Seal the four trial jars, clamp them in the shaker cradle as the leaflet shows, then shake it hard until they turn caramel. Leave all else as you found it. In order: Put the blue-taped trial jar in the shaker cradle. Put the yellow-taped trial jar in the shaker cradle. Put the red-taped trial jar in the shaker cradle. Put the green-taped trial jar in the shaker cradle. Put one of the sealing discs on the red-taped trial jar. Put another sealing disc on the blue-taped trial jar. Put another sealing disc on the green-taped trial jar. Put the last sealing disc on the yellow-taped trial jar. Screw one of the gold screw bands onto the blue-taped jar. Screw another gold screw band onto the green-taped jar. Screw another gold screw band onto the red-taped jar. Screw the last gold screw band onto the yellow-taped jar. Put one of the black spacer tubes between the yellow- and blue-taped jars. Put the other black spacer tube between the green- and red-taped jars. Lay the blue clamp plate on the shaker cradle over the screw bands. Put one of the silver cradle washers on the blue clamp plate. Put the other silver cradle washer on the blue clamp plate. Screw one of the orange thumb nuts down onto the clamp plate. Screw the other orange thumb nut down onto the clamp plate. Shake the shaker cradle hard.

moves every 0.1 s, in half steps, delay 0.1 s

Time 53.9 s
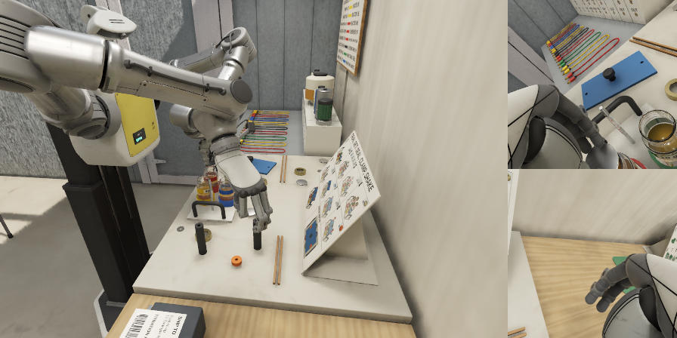C526 R498589372499600500554500416059t512513634i526589636m506589635r489544571e420501348 L457607485501600501475501403026t515470634i526430635m507427635r489453560e486511517

R499498504 L499500504t501483495
Lt501483495
Lt501483495
Lt501483495
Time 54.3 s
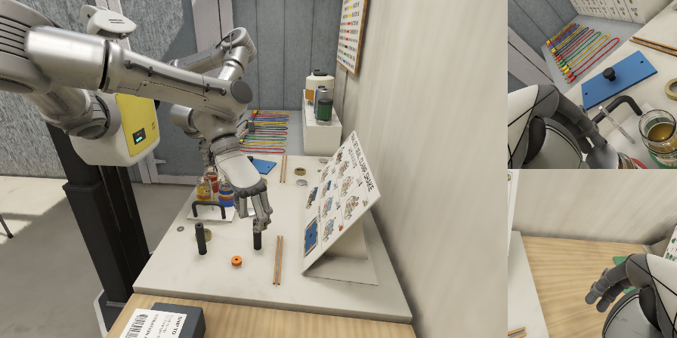C526 R498589372499600500554500416059t512513634i526589636m506589635r489544571e420501348 L457607485501600501475501403026t515470634i526430635m507427635r489453560e486511517

Lt501483495
Lt501483495
L499502504t501483495
L497506506t501483495
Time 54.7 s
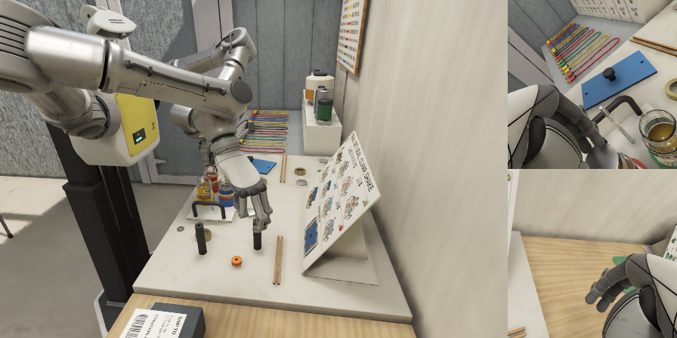C526 R498589372499600500554500416059t512513634i526589636m506589635r489544571e420501348 L457607485501600501475501403026t515470634i526430635m507427635r489453560e486511517

L495510505t501483495
L496514502t501483495
L498518502t501483495
L498520502t501483495e503512494
